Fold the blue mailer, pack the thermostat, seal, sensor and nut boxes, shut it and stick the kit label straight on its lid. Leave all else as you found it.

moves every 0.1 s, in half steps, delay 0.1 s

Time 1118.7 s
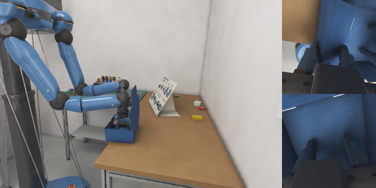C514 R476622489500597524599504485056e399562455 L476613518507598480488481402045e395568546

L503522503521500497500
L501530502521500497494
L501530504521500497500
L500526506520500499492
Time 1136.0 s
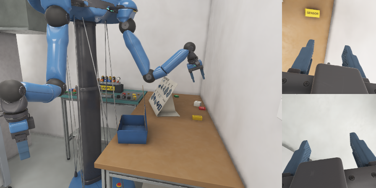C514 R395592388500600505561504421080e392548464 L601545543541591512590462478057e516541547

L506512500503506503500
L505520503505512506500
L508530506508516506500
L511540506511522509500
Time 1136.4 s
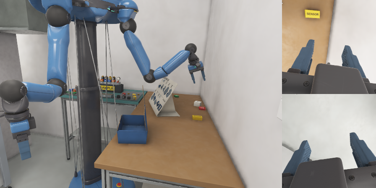C514 R396592388500600505562504421080e392548464 L603548543539591512590465474057e516541547

L513548510510524512500
L515550511509524511500
L512548511509526511500
L508548509509526511500
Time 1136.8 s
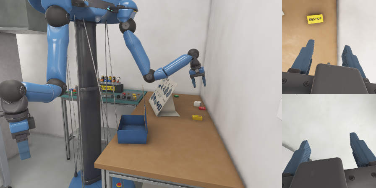C514 R395592388500600505562504421080e392548464 L605558545534593513586475456057e516541548

L505548509509526511500
L503552510509526511500
L503554510506526510500
L502554511506526510500
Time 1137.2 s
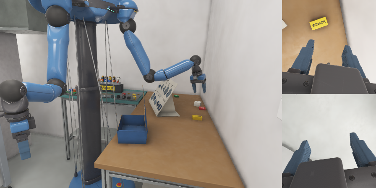C514 R395592388500600505562504421080e392548464 L607570547528595513577486438057e516541549

L499552511508524512500
L495550510506524510500
L494540505504520507500
L494528502502514506500
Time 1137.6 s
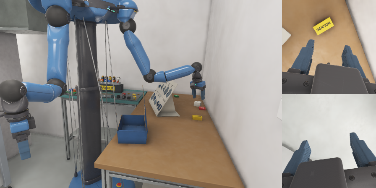C514 R395591388500600505562504421080e392548464 L607582550522597513564496424057e516541550

L496514501503508503500
hold
hold
hold
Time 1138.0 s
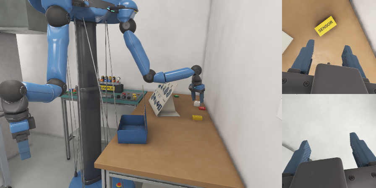C514 R395592388500600505562504421080e392548464 L606586550521597513559499419057e516542550

L501500502500506503500
L500502503500516503500
L501502504503524503500
L502504506504530505500
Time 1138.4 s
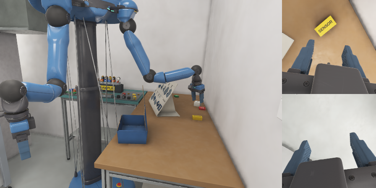C514 R395592388500600505562504421080e392548464 L606586550520597512552500415057e516542551

L504508507505532506500
L502512509504532507500
L504516507502532506500
L505520506502532506500
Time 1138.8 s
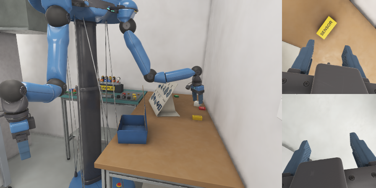C514 R395592388500600505562504421080e392548464 L607588552518598510530504405057e517541551

L508526506504532507500
L508532506502532509500
L508544509502532509500
L510554512503530510500
